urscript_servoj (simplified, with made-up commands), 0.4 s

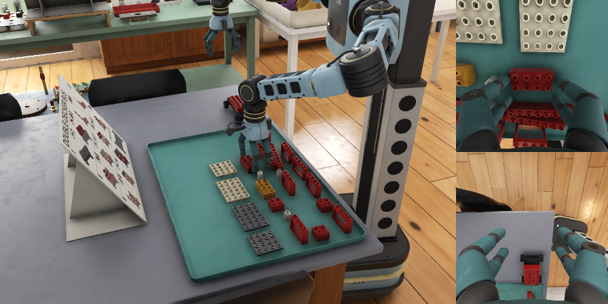R joints 65 61 -60 107 -99 101 30, 459 -282 921, 0 0 -100, -98 -21 0, 80, tips 19 -48 131, 19 48 131, -19 48 131, -19 -48 131. L joints 83 68 -106 112 -101 70 -28, 417 293 787, 0 0 -100, 27 -96 1, 65, tips 19 40 131, 19 -41 132, -19 -41 131, -19 40 132. Torso joints 652. Base. Camera 574 1417 1510, -6 -85 -52, -100 9 -3
right: servoj([1.1409, 1.0620, -1.0502, 1.8697, -1.7250, 1.7593, 0.5229])
right: rq_move(73)
right: set_thumb([0.019, -0.048, 0.131])
right: set_index([0.019, 0.048, 0.131])
right: set_middle([-0.019, 0.048, 0.131])
right: set_ring([-0.019, -0.048, 0.131])
left: servoj([1.4439, 1.1841, -1.8464, 1.9492, -1.7710, 1.2184, -0.4854])
left: rq_move(106)
left: set_thumb([0.019, 0.040, 0.131])
left: set_index([0.019, -0.041, 0.132])
left: set_middle([-0.019, -0.041, 0.131])
left: set_ring([-0.019, 0.040, 0.132])
set_torso([0.652])
set_base([0.000, 0.000, 0.0000])

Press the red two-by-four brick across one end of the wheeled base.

right: servoj([1.1411, 1.0612, -1.0504, 1.8691, -1.7252, 1.7596, 0.5230])
right: rq_move(72)
right: set_index([0.019, 0.049, 0.131])
right: set_middle([-0.019, 0.049, 0.131])
right: set_ring([-0.019, -0.049, 0.131])
left: rq_move(155)
left: set_thumb([0.019, 0.034, 0.131])
left: set_index([0.019, -0.036, 0.132])
left: set_middle([-0.019, -0.034, 0.131])
left: set_ring([-0.019, 0.034, 0.132])
